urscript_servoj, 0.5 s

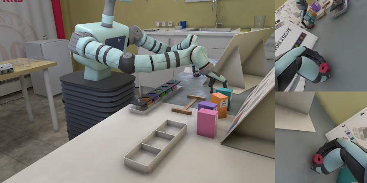R joints 88 25 -47 51 69 -75 47, 748 -63 15, 0 0 -100, 97 25 0, 24, tips 12 20 105, 20 56 105, 5 56 105. L joints 47 54 -15 109 95 -92 24, 554 216 16, 0 0 -100, -70 71 0, 23, tips 13 -20 104, 20 -55 105, 6 -56 105. Torso joints 131. Base. Camera 975 -1047 384, -52 79 -33, 84 53 -5
servoj([1.5376, 0.4429, -0.8203, 0.8935, 1.2000, -1.3068, 0.8119]) # right
rq_move(180) # right
set_thumb([0.012, 0.020, 0.105]) # right
set_index([0.020, 0.056, 0.105]) # right
set_middle([0.005, 0.056, 0.105]) # right
servoj([0.8128, 0.9383, -0.2674, 1.9100, 1.6528, -1.6143, 0.4135]) # left
rq_move(181) # left
set_thumb([0.013, -0.020, 0.104]) # left
set_index([0.020, -0.055, 0.105]) # left
set_middle([0.006, -0.056, 0.105]) # left
set_torso([0.131])
set_base([0.000, 0.000, 0.0000])

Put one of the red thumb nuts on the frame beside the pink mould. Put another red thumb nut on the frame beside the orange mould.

servoj([1.5809, 0.4608, -0.7937, 0.9180, 1.2449, -1.3896, 0.8363]) # right
rq_move(230) # right
set_thumb([0.014, 0.031, 0.102]) # right
set_index([0.019, 0.050, 0.104]) # right
set_middle([0.005, 0.051, 0.104]) # right
servoj([0.8875, 0.9917, -0.2744, 1.9225, 1.7374, -1.6569, 0.4783]) # left
rq_move(229) # left
set_thumb([0.014, -0.030, 0.102]) # left
set_index([0.019, -0.049, 0.104]) # left
set_middle([0.006, -0.051, 0.104]) # left
set_base([0.000, 0.000, 0.0001])
